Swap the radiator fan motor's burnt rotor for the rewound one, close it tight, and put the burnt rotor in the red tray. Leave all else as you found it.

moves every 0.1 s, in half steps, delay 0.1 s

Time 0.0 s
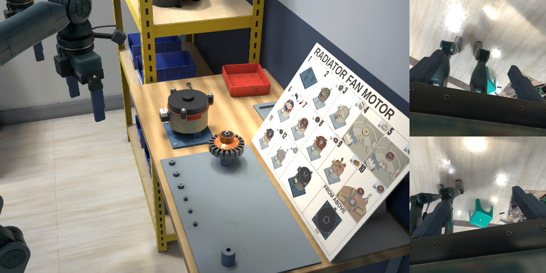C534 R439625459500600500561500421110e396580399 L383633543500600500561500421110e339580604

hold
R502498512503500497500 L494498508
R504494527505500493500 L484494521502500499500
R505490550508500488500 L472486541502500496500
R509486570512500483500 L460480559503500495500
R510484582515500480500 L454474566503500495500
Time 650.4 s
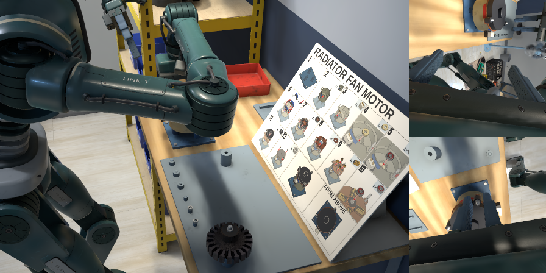C534 R488642489500600500404500471019e503598417 L451634552541559430495425434110e354607597

R501498466500468500500
R504500463500466500500
R504502461498466501500
R504502458498466501500
R504502458500468500500
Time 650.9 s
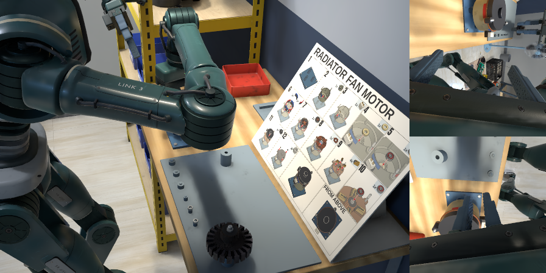C534 R489642479500600500418500442019e502597407 L451634552541559430495425434110e353607597

R504504458500466500500
R504506458500466500500
R503508456500468500500
R503508456500468500500
R504510455497466500500
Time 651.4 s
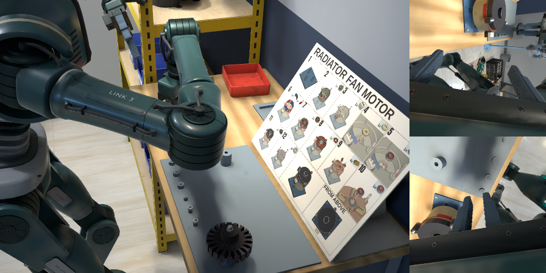C534 R490643468500600500440500420019e498597395 L451634552541559430495425434110e353607597

R506508454497466500500
R506508454500466500500
R507508455500466500500
R509510457500466500500
R509514457500466500500
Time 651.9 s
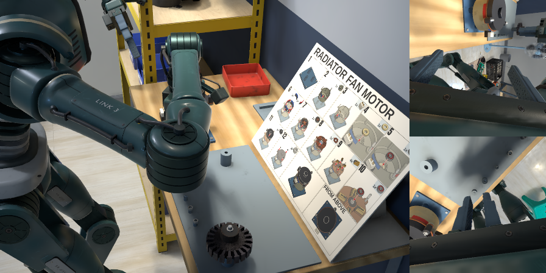C534 R491646456501600500468500405019e492597382 L451634552541559430495425434110e353607597

R506516457500468500500
R503518459500468500500
R503520459500466500500
R504526461498466501500
R504530461498466501500
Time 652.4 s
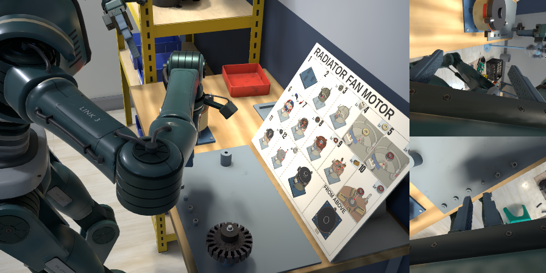C534 R493651444500600500499500400019e483597371 L451634552541559430495425434110e353607597

R505534462500468500500
R504536463500468500500
R503538469499474498500
R504540476499482498500
R501538486500492500500
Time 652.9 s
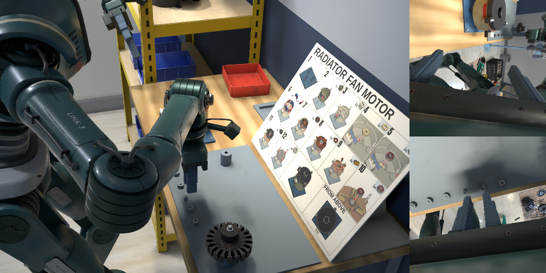C534 R494660435500600500526500403019e475597363 L451634552541559430495425434110e353607597

R501532494
R500524497
R502514499
R502506499
hold
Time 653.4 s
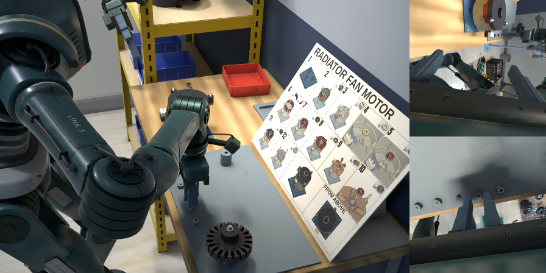C534 R494667433500600500528500404019e474599362 L451634552541559430495425434110e354607597

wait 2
R500502500
R502504499
R502508499
R501510502
R500508503
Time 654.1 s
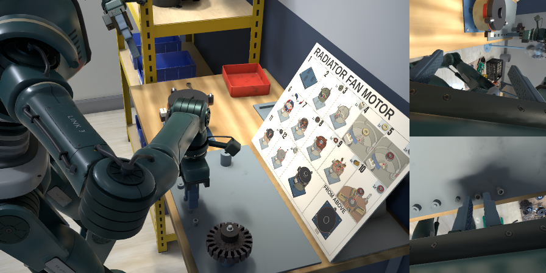C534 R495668433500600500528500404019e473599362 L451634552541559430495425434110e354607597

R498506501
R500504500
hold
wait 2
R497502500
R497504500
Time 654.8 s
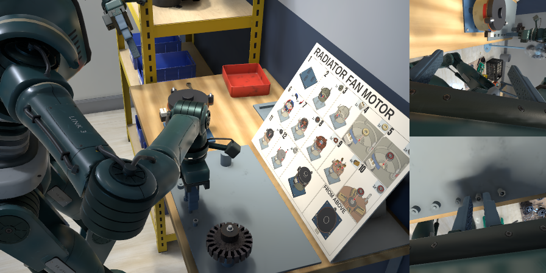C534 R495669434500600500528500404019e474600363 L451634552541559430495425434110e354607597

R496506498
R496506495
R497506497
R497506500
R498508501
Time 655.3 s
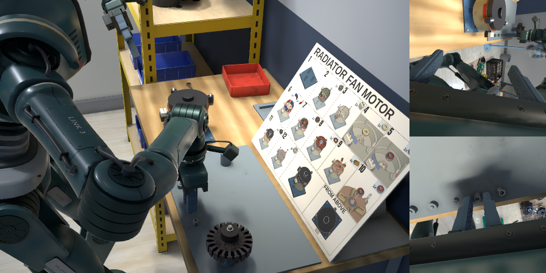C534 R494671433500600500528500404019e473600362 L451634552541559430495425434110e354607597

R500508500
hold
R500502500
hold
hold
hold
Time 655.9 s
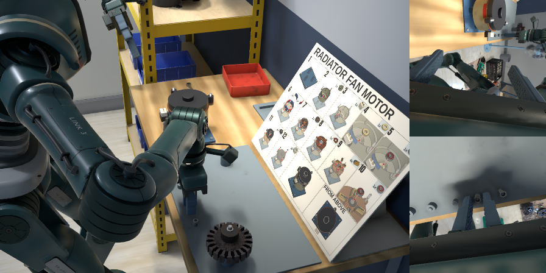C534 R494672433500600500528500404019e473601363 L451634552541559430495425434110e353607597

R500500500500500500503
hold
R502500499500500500495
hold
hold
R501500502
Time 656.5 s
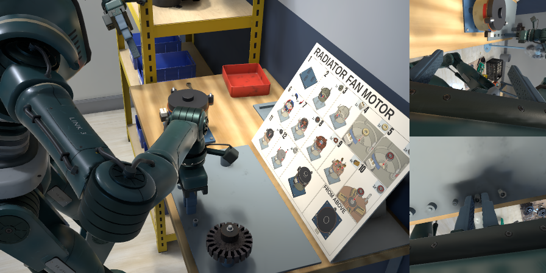C534 R494672433500600500528500404014e473601363 L451634552541559430495425434110e354607597

hold
hold
hold
R500500500500500500493
hold
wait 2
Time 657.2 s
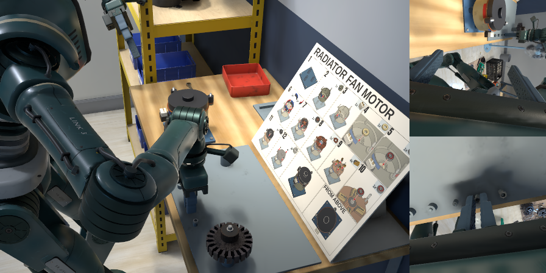C534 R494672433500600500528500404010e474601363 L451634552541559430495425434110e354607597

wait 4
R500496500
R500490500
R500486500
R500488500
R498492501
hold
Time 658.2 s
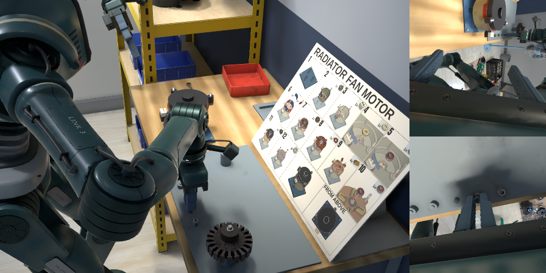C534 R494670433500600500528500404010e473600363 L451634552541559430495425434110e354607597

R500500500
hold
R500498500
R498484504
R500468510
R499454521e516486510
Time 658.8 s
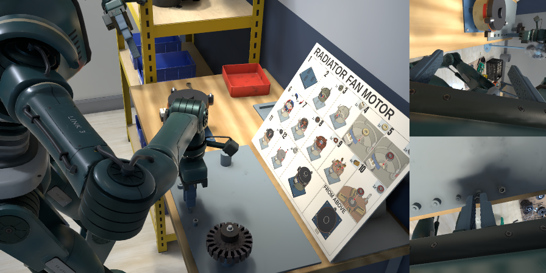C534 R494667434500600500528500404010e473600363 L451634552541559430495425434110e354607597

R498448533
R497450544
R497458549
R498458554
R498458554
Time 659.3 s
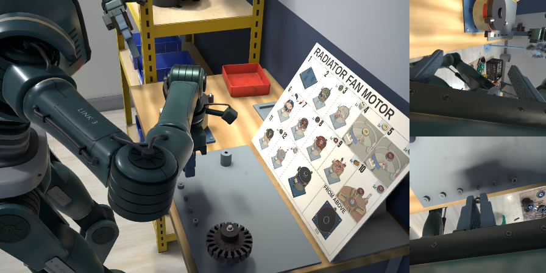C534 R493655444500600500528500404010e481598369 L451634552541559430495425434110e353606597

R495460561
R492466566e549492563
R492468569
R490468570
R490474570
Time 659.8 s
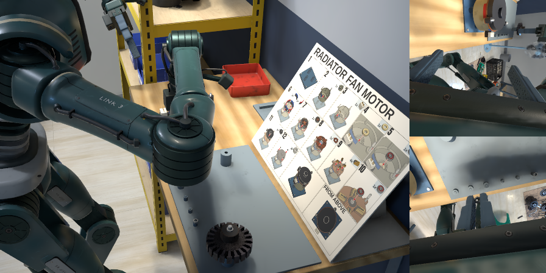C534 R491645461500600500528499404010e494597385 L451634552541559430495425434110e353607597

R487478573
R487482573
R488486574
R488492574
R487496575
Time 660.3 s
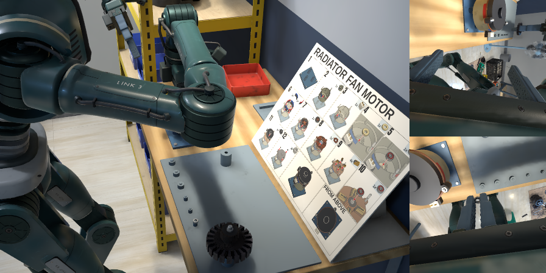C534 R488639481500600500528499404010e502595406 L451634552541559430495425434110e354607597

R487500575
R487502573
R487504573
R488504574
R486502574
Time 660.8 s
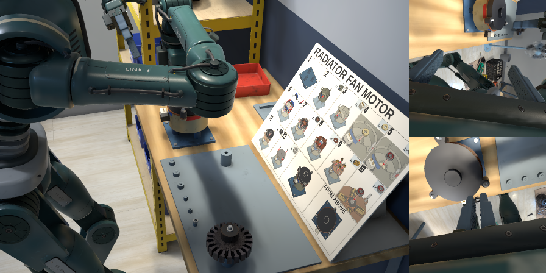C534 R484640501500600499528499404010e504595428 L451634552541559430495425434110e354607597

R484500572
R488502567
R491506559
R493510545
R494514531
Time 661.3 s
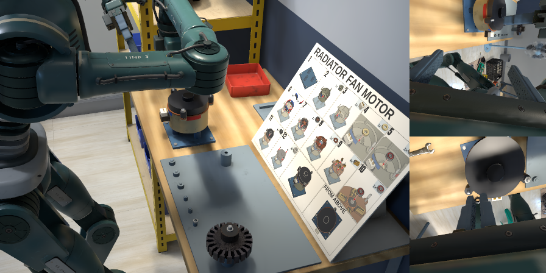C534 R481641519500600499528499404010e501595446 L451634552541559430495425434110e354607597

R498512517
R499508508
hold
hold
hold
R500502500
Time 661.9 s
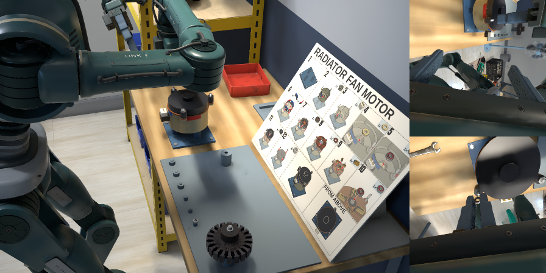C534 R480643522500600500528500404010e499596450 L451634552541559430495425434110e354607597

R502504499
R502506499
R500506500
R500506500
R500506500
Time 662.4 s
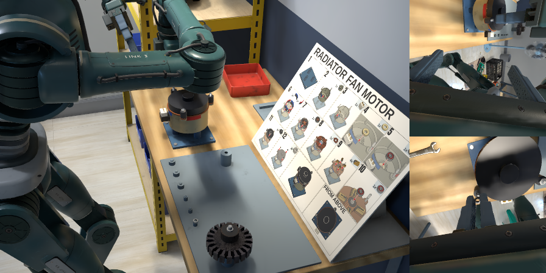C534 R480644522500600500528500404010e499596450 L451634552541559430495425434110e353607597

R500506500
R500506500
hold
R500502500
hold
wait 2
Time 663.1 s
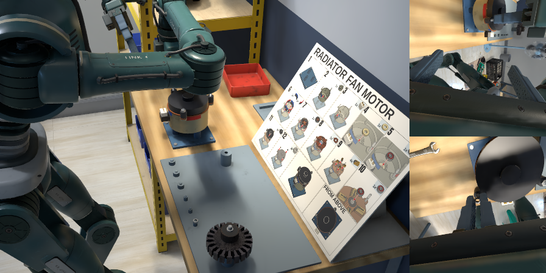C534 R480646522500600500528500404010e499597450 L451634552541559430495425434110e353607597

R500502500
R500504500
R500504500
R502504499
hold
hold
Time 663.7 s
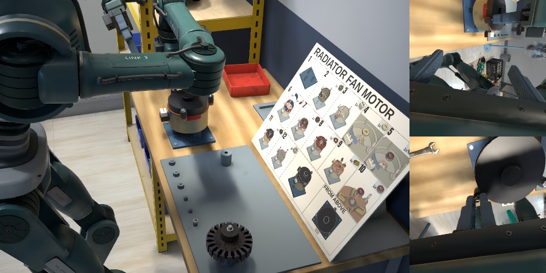C534 R481646522500600500528500404010e499597450 L451634552541559430495425434110e353607597

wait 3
R500502500
R500504500
R502504499
R502504499
R500504500
R500500500
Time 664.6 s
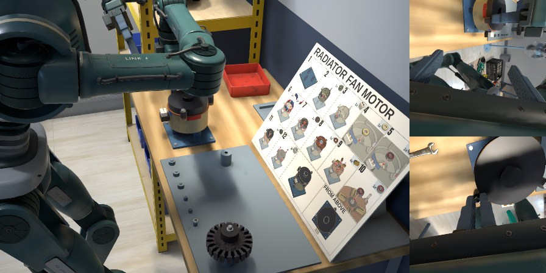C534 R481647522500600500528500404010e499598449 L451634552541559430495425434110e353607597

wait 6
R498500501
R496500501
hold
hold
hold
hold
hold
R500502500
R502504499
hold
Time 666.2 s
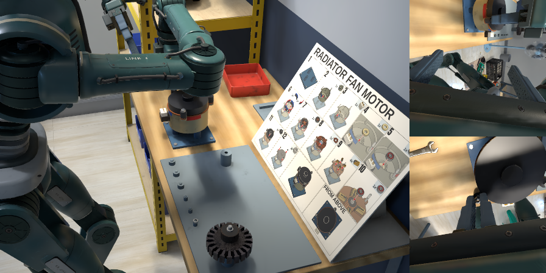C534 R480647522500600500528500404010e499598450 L451634552541559430495425434110e353607597

R500504500
hold
R500502500
R500502500
hold
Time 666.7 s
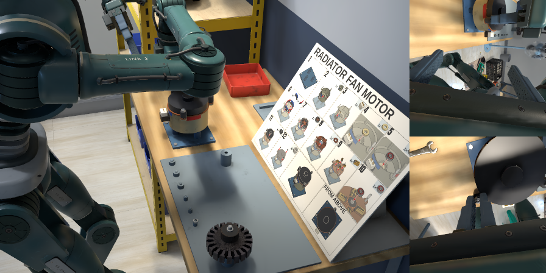C534 R480648522500600500528500404010e499598449 L451634552541559430495425434110e353607597

hold
R500500500
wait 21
R500500500500504500500
R500500500500514500500
R500500500500526500500
R500500500500530500500
R500500500500532500500
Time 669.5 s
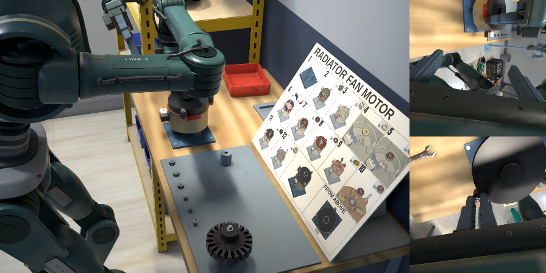C534 R480648522500600500518500402010e499598449 L451634552541559430495425434110e353607597

R500500500500532500500
R500500500500530500500
R500500500500530500500
R500500500500530500500
R500500500500532500500
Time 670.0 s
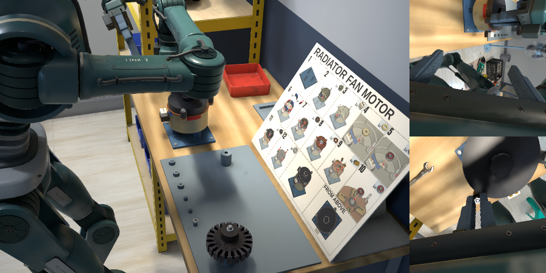C534 R480648522500600500489500401010e499599449 L451634552541559430495425434110e353607597

R500500500500532500500
R500500500500530500500
R500500500500530500500
R500500500500530500500
R500500500502530499500
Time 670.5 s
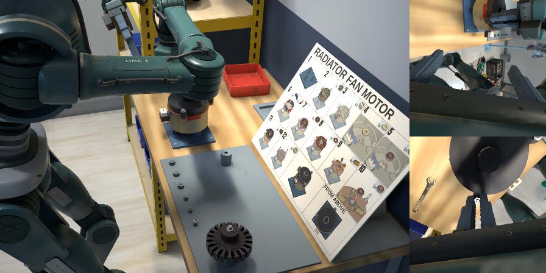C534 R480648522500600500461500408010e499600450 L451634552541559430495425434110e353607597

R500500500502532499500
R500500500500532500500
R500500500500530500500
R500500500500526500500
R500500500500516500500
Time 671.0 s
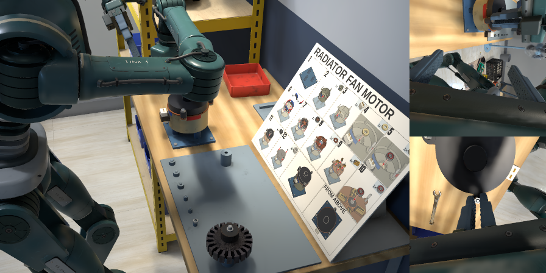C534 R480648522500600500436500423010e499600449 L451634552541559430495425434110e353607597

hold
hold
R500500500500508500500
R500500500500538500500
R500500500500566500500
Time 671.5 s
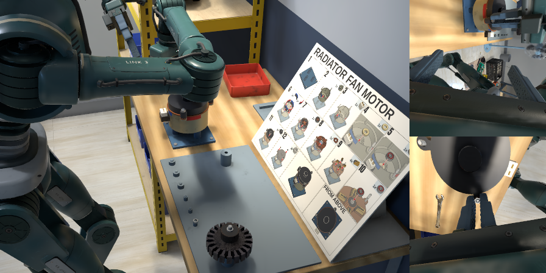C534 R480648522500600500429500430010e499601449 L451634552541559430495425434110e353607597

R500500500500578500500
R500500500500582500500
R500500500500582500500
R500500500500580500500
R500500500500578500500
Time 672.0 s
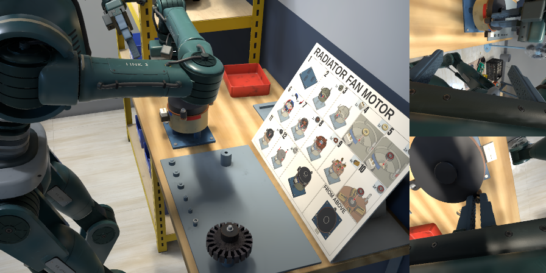C534 R480648522500600500400500491010e498602450 L451634552541559430495425434110e353607597

R500500500500580500500
R500500500502580499500
R500500500502582499500
R500500500500582500500
R500500500500580500500
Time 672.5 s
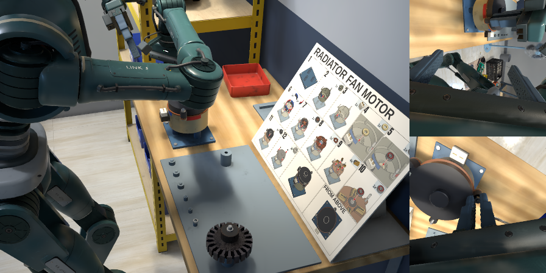C534 R480648522501600500421500561010e498605450 L451634552541559430495425434110e353607597

R500500500500578500500
R500500500501580502500
R500500500501580502500
R500500500500582500500
R500500500500580500500
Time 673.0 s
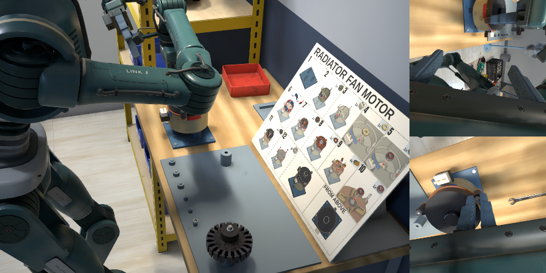C534 R480648522500600500483500599010e497608450 L451634552541559430495425434110e353607597

R500500500500580500500
R500500500500582500500
R500500500500580500500
R500500500500568500500
R500500500500540500500
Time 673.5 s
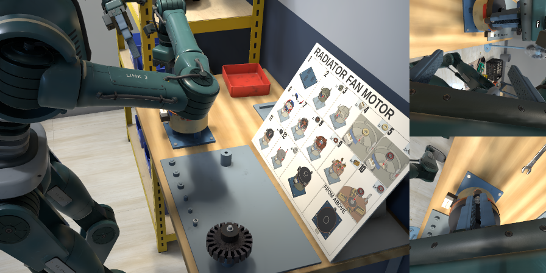C534 R480648522500600500555500583010e495611450 L451634552541559430495425434110e353607597

hold
hold
R500500500500500500508
hold
hold
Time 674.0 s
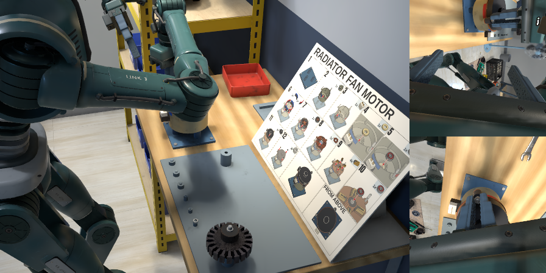C534 R481648522500600500569500572015e495612451 L451634552541559430495425434110e353607597

hold
hold
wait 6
R500500500500492500500
R500500500500470500500
R500500500500448500500
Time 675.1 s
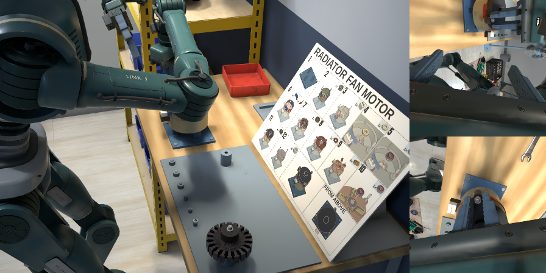C534 R480649522500600500565500576018e495612451 L451634552541559430495425434110e353607597

R500500500500438500500
R500500500500438500500
R500500500500438500500
R500500500500438500500
R500500500500438500500
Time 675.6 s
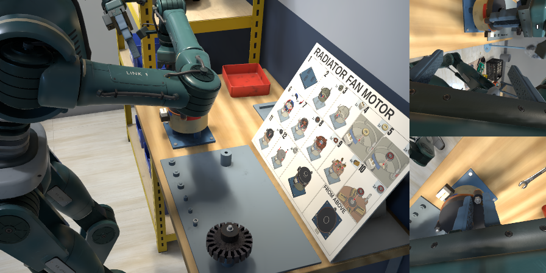C534 R480649522500600500515500599018e496609450 L451634552541559430495425434110e353607597

R500500500500438500500
R500500500500438500500
R500500500500438500500
R500500500500438500500
R500500500500438500500
